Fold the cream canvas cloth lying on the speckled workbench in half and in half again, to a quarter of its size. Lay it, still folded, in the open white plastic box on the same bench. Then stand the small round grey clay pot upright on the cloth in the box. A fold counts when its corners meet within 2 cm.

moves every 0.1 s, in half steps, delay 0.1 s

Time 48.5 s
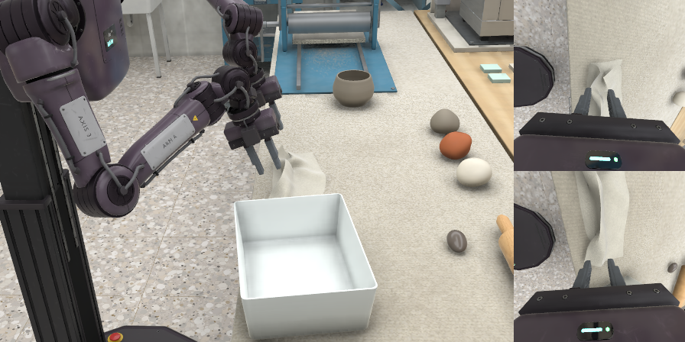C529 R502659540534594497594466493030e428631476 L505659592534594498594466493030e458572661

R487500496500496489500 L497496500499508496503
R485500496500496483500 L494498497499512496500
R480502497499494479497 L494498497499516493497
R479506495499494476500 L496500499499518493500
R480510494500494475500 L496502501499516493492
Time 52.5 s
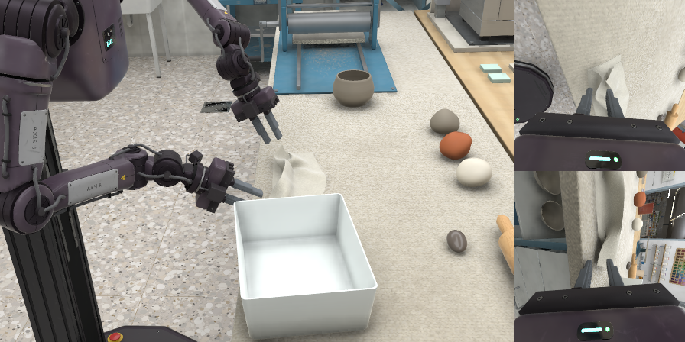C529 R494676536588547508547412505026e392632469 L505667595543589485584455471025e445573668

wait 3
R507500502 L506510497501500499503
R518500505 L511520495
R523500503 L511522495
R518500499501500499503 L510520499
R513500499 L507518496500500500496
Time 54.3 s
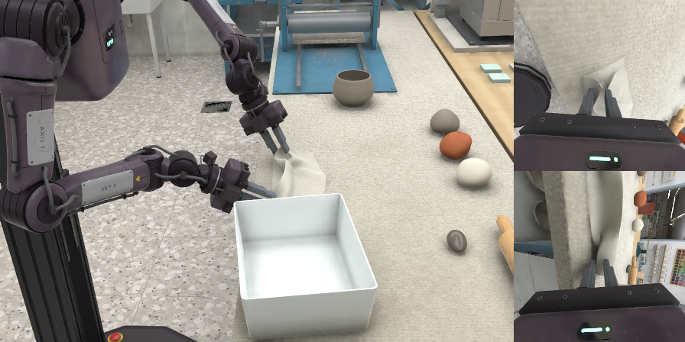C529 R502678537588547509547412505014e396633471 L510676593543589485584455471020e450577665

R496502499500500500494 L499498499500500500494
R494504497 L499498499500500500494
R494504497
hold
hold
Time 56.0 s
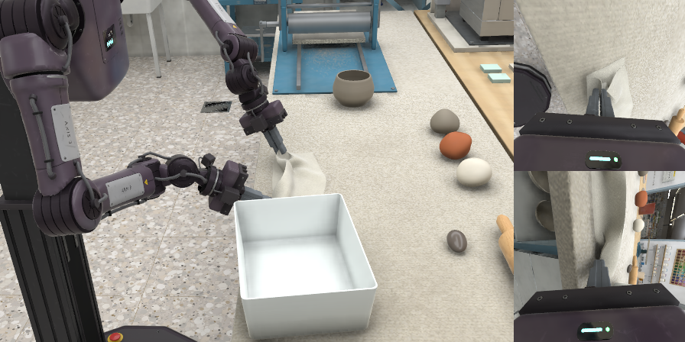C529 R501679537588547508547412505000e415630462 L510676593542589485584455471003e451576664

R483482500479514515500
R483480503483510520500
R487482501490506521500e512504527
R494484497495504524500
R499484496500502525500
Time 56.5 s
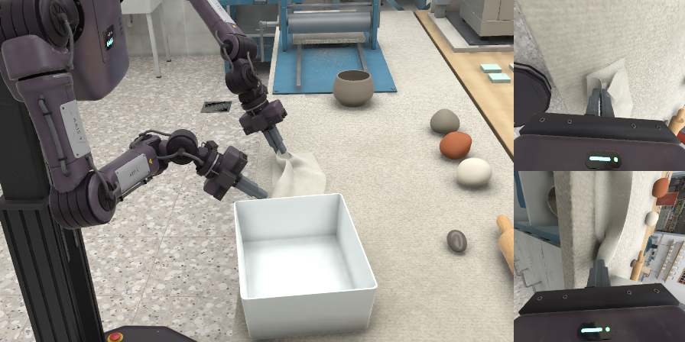C529 R498675537579561494561422513000e419632469 L510676594543589485584455471003e451576664

R501482496501500527500
R501484499502500528500e524496505
R501486499502500531500
R503488497502500531500 L499498499
R503490497504500530500
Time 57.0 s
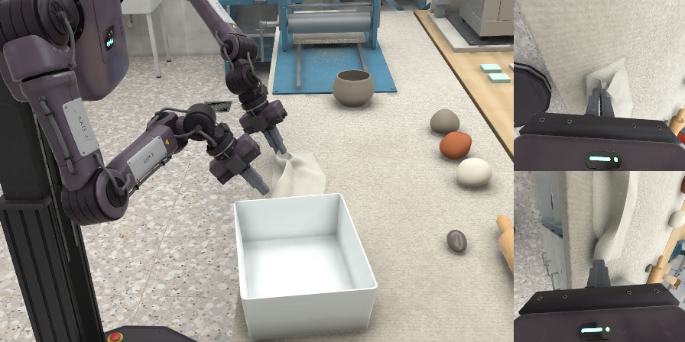C529 R499671537559580495580442511000e424631471 L510676593542589485584455471003e451576664

R504494499502500528500
R504500499501500530500
R506502497502500531500
R509502497502500534500
R509504497504500533500
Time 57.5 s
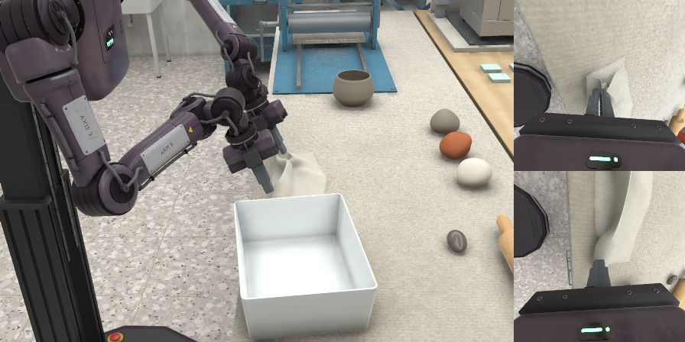C529 R501671536533594497594467510000e427632478 L510676593543589485584455471003e451576664

R507504496502500528500
R503506497501500521500
R503506497501500510500
R500512497
R497520497500500500500
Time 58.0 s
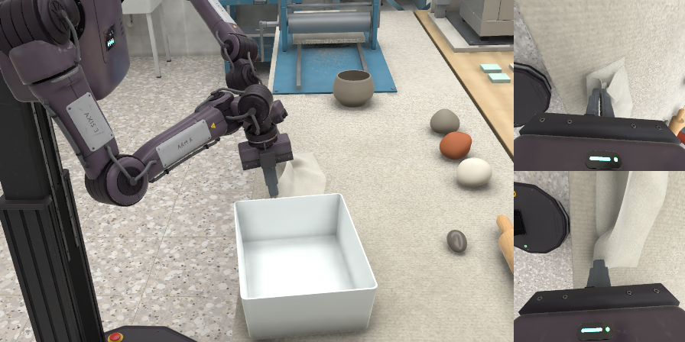C529 R503673536514599499599486510000e430632486 L510676593542589485584455471003e451576664

R499524499
R499524499500500500500
R499520499
R497520497
R500518497
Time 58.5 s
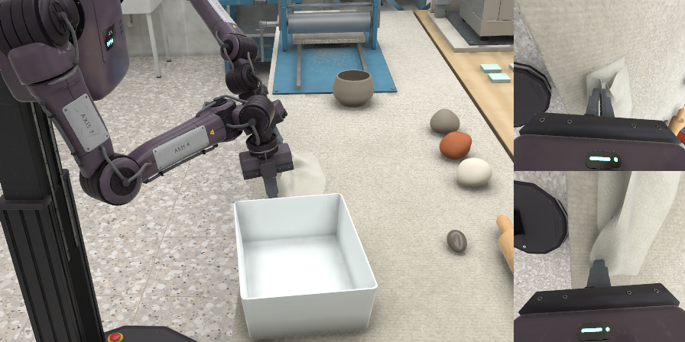C529 R503679536514599499599487510000e426633491 L510676593543589485584455471003e451576664

R499514499
R497512500
hold
hold
hold
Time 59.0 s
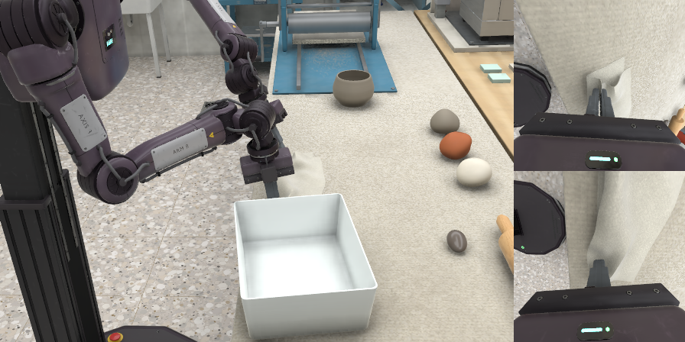C529 R504681536514599499599486510000e425633493 L510676593543589485584455471003e451576664

R496506499
R493506498 L497498503500498497500
L494498506499496496500
R490506498 L489498505497494494500
R487506498 L489498505499494493500
R484506498 L489500505499494493500
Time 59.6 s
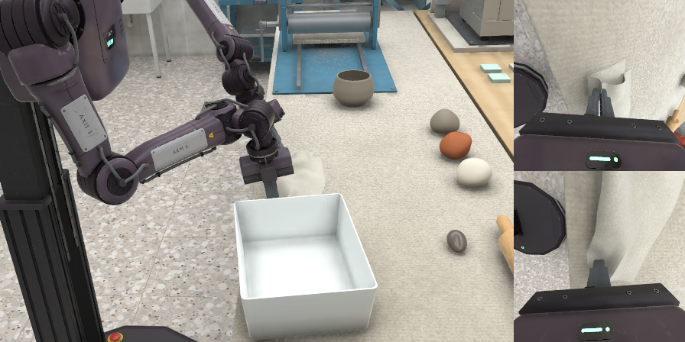C529 R503681536514599499598486510000e424633492 L509676595546588486584452474003e449576666

R486506497 L489500505497494491500
R487508498 L487498507497494491500
R486508497 L487498504499494490500
R485508496 L487498504499494490500
R484508498 L484500504497494491500
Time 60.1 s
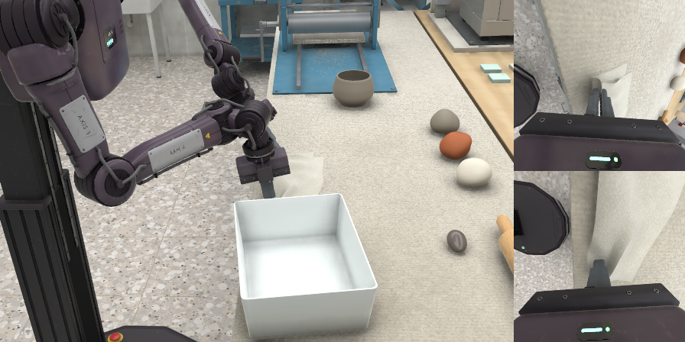C529 R501681536515599499598485510000e423634491 L507676596554583487581445480003e444576668

R484508498 L484502504497494491500
R483508500 L484502504499494490500
R482508498 L483504505500494492500
R482508498 L484504504499494490500
R483506497 L484504504497494489500
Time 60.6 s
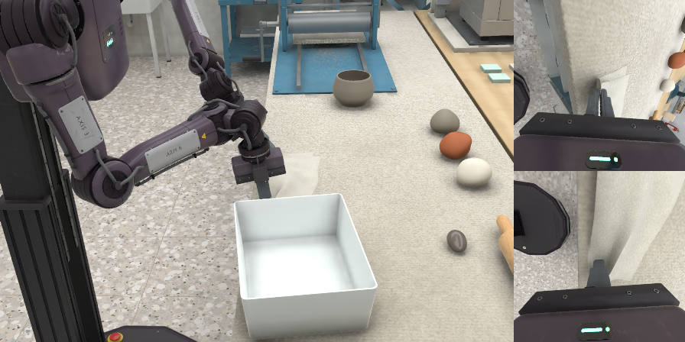C529 R499681537515599499598485510000e422634490 L503676598561578489577437486003e441577669

R483506497 L486504503499492487500
R482506498 L484502501499492487500
R479506498 L483502503499492487500
R480506497 L480500505500492486500
R483506497 L480500505502494487500
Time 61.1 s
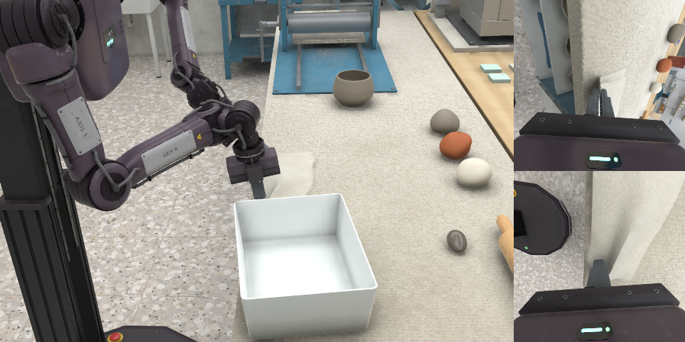C529 R496681537515599499598486510000e421634488 L499677599571570492570429492003e440581668

R486506497 L484500507500494489500
R486506497 L490500504500496492500
R487506496 L491500503500496494500
hold
L496498501
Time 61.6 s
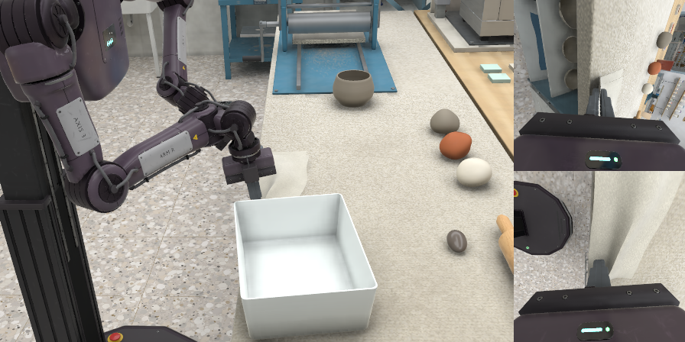C529 R494681537515599499598486510000e421634487 L496678600576565494564424495003e441586666

hold
hold
hold
R487506496
R483506497
R482506495
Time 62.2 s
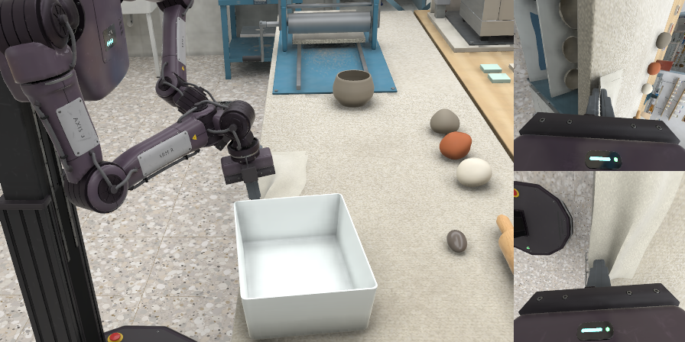C529 R493681537514599499598486510000e420634486 L496678601576564494564424495003e441586666

R483508497
R483506497
R483506497
R486506497
R487504496
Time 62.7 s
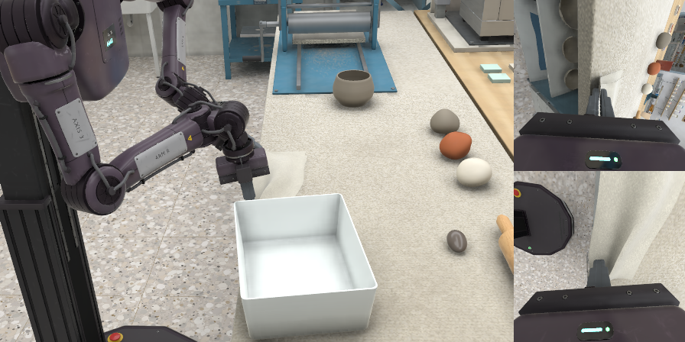C529 R490681537514599499598486510000e420634484 L496678601576564494564424495003e441586666

R487498496
R490492496
R493484496
R493480498500500497514
R487482498503498492506
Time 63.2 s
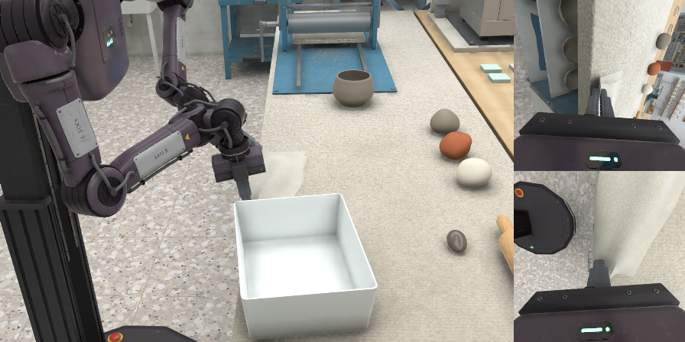C529 R488679537514599499598486510000e421634481 L496678601576565495564424495003e441586666

R476486498504494485508
R469488497505492476500
R467490498508492470511
R472492500508492470500
R480494500506494469503e413500487
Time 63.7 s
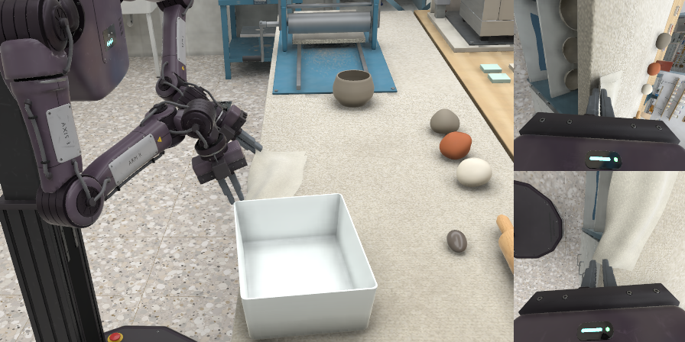C529 R482676537533594505593466515011e412634474 L496678601576565495564424495003e441586666

R490496498506494469500 L499500499
R496498496508496470504
R499500496508496470500
R497502497506496469504
R496504499506496469500
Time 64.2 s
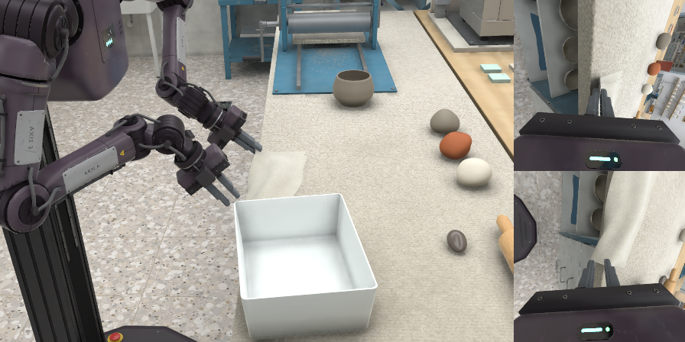C529 R480675537558581512579441516022e390632470 L496678601576565495564424495003e441586666

R496508499508496468504
R499510499509496466500
R500512500509498466504
R501516499509498466500
R500516497508498468500
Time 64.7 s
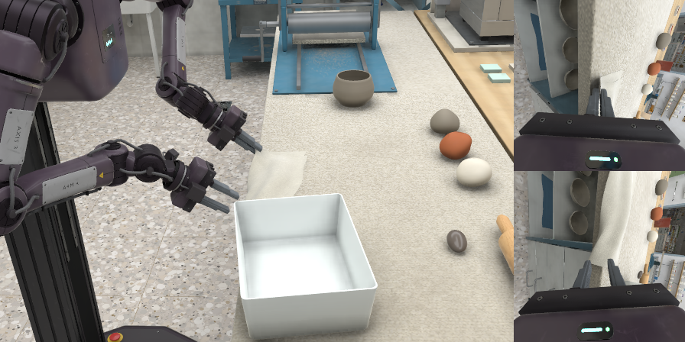C529 R480678537579558519557419513030e383627462 L496678601576565495564424495003e441586666

R497508497505498479500
hold
hold
hold
R497498500504494490517
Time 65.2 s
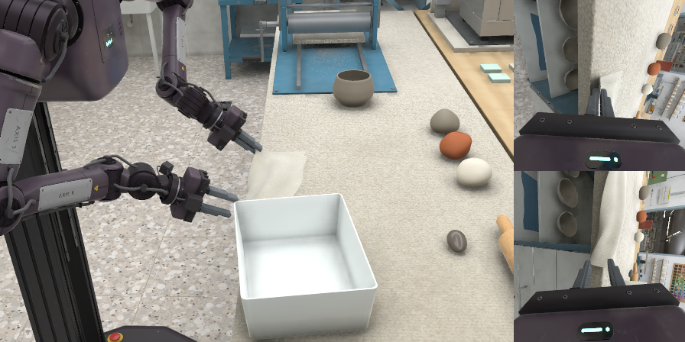C529 R480680537586547521546412511030e383626460 L496678601576565495564424495003e441586666

R494498503506490480529e512494478
R493500501506488480500
R494502503504490485533
R496506501503492489500
R500510503503496492500
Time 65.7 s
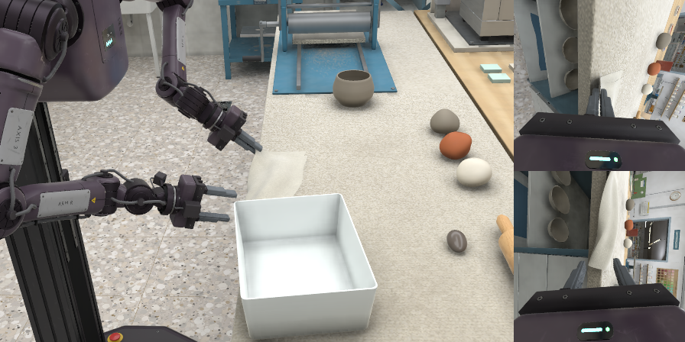C529 R479680537589534530532406511059e385625457 L496678601576565495564424495003e441586666

R510516504
R521518507
R527510505
R525502503
R520498503
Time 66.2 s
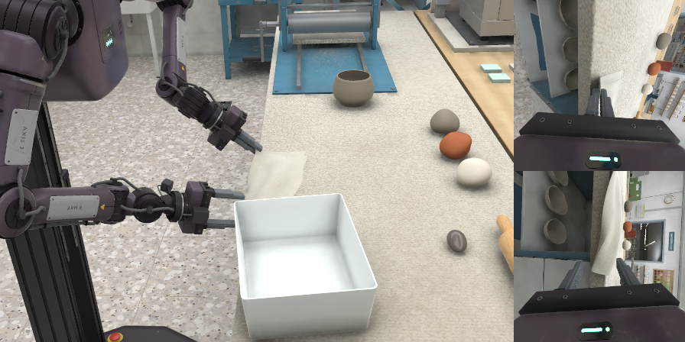C529 R484684539590531531529405510063e387628459 L496678601576565495564424495003e441586666

R513498502500500500497
R504496499500500500507
R499492499500500500490
R493490498
R490490498
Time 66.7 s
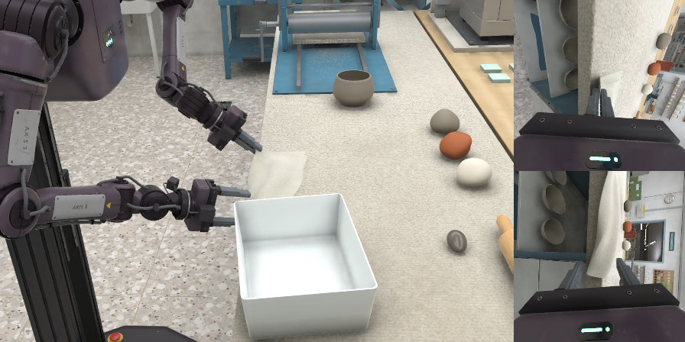C529 R486683539590531531529405510060e389628460 L496678601576565495564424495003e441586666

R490490498500500500486
R489490497500500500484
R492492497
R494494497500500500491
R494496497
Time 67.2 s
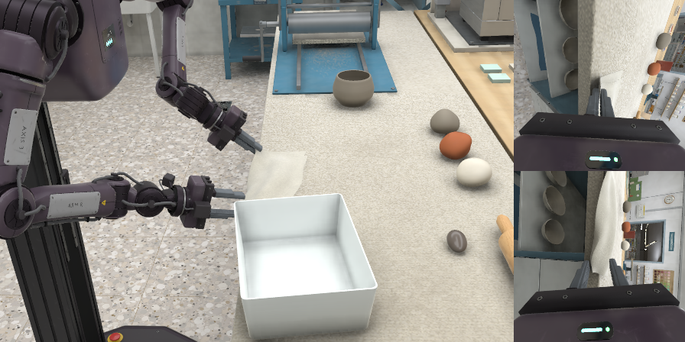C529 R484681539590531532529405511030e387627459 L496678601576565495564424495003e441586666

R494496497
R494498497
hold
hold
R499498499501500499493
hold
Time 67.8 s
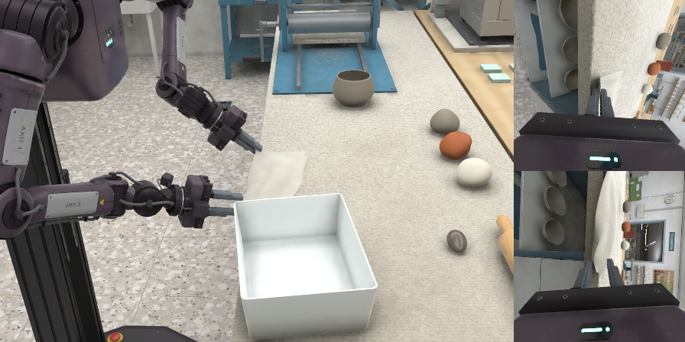C529 R483680539590531531529405511028e387627458 L496678601576565495564424495003e441586666

R499500499
hold
hold
hold
R499500499500500500494
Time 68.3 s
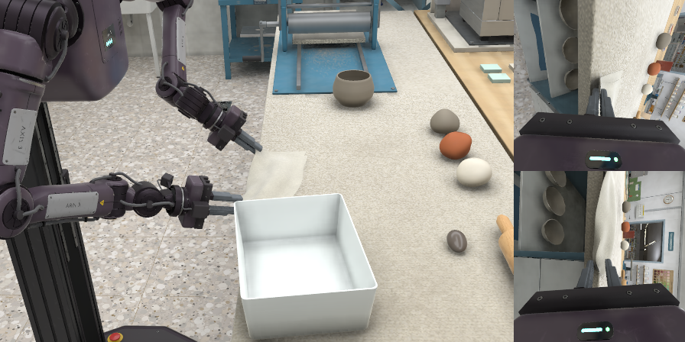C529 R483680539590531532529405510021e387627458 L496678601576565495564424495003e441586666

hold
R497498497
R497498497
hold
hold
R503498500500500500496
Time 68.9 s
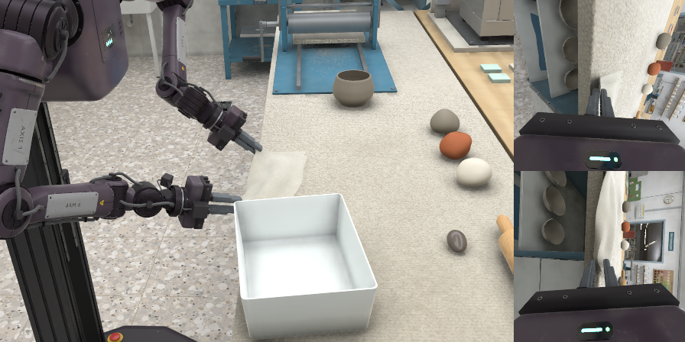C529 R483680539590531532529405510015e387627458 L496678601576565495564424495003e441586666

R506498503500500500492
R506498503
hold
hold
hold
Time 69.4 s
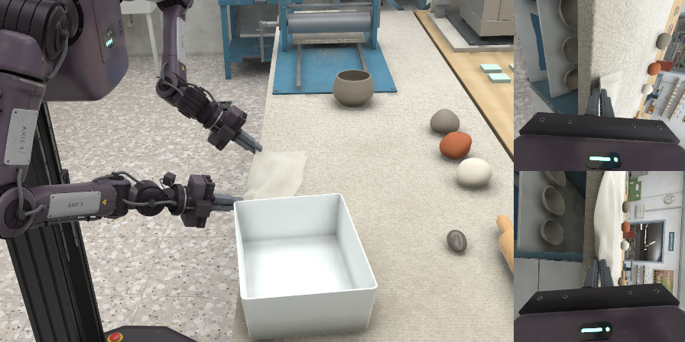C529 R485680540590531532529405510004e387627459 L496678601576565495564424495003e441586666

hold
R497500497500500500495
hold
hold
hold
R501490499499502504500 L499492499501500501500
